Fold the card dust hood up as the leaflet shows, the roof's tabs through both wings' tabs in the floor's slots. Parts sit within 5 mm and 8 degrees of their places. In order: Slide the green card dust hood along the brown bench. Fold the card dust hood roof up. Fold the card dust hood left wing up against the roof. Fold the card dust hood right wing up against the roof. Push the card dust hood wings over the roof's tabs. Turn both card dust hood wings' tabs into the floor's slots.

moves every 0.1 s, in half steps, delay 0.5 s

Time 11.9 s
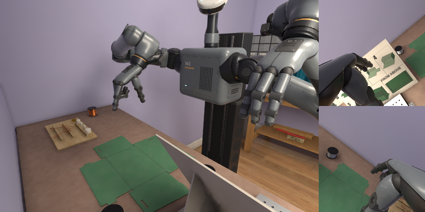C519 R471549406500600500420500440070t517487622i529605624m506544576r487540569e449511500 L553530338500600500580500560096t517513622i529394623m506393625r482393621e629549372

Lm500547455r504559453
Lm500524461r502536449
Lr500509467
Lm500501493r500500489
Lr500500496
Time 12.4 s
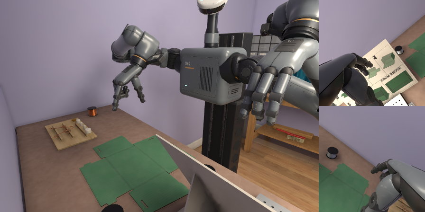C519 R471549406500600500420500441070t517487622i529605624m506544575r487540567e449511500 L552530338500600500580500560089t517513622i529394624m506421621r484411622e629549372

R500498500 L500498500
R500490500e500490500 L500490500r500500499e500490500
R500476500e500476500 L500476500e500478500
R501464502e500464500 L501464502e500464500
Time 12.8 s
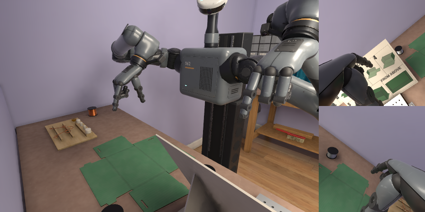C519 R471549406500600500420500441070t517487622i529605624m506544575r487540567e449511500 L552530338500600500580500560071t517513622i529395624m506456576r487460569e629549372

R501454502e500458500 L501454502e499456498
R500448500e500454500 L501448502e498450496
R500450500e500454500 L500450500e498452496
R500456500e500458500 L500456500e499456498
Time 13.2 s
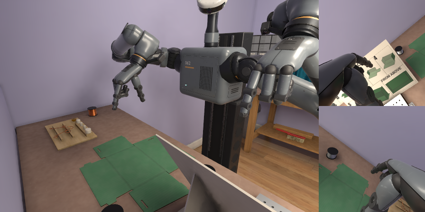C519 R471548406500600500420500441070t517487622i529605624m506544575r487540567e449510500 L552529338501600500580499560071t517513622i529395624m506456575r487460567e629548372

R500460500e500460500 L500460500e500460500
R500462500e500460500 L500462500e500460500
R501464502e500462500 L500464500e501462502
R500458500e500460500 L500458500e500460500
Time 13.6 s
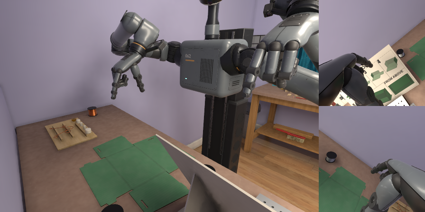C519 R471537406500600500420500440070t517487622i529605624m506544575r487540567e449501500 L553518339500600500580500560071t517513622i529395624m506456575r487460567e629539371

R500458500e500458500 L500458500e500460500
R500460500e500460500 L500460500e500460500
R500462500e500462500 L500462500e501462502
R500458500e500458500 L500458500e500458500
